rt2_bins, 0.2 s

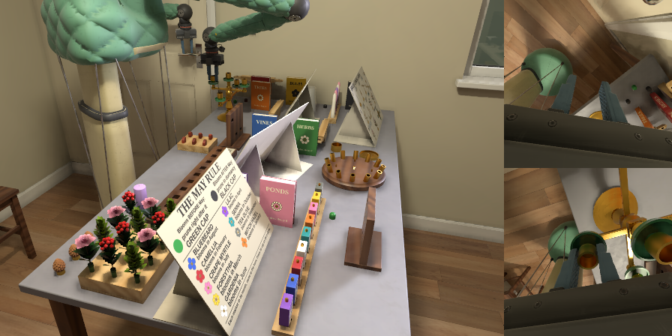R 458 -35 212, 0 0 -100, 47 -89 0, 27. L 525 283 292, 0 0 -100, 89 -45 1, 36. Base. Camera -764 -1639 750, 60 64 -47, 73 -68 0

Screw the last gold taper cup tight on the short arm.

0 128 127 128 128 128 39 216 128 128 128 128 128 128 172 128 128 128
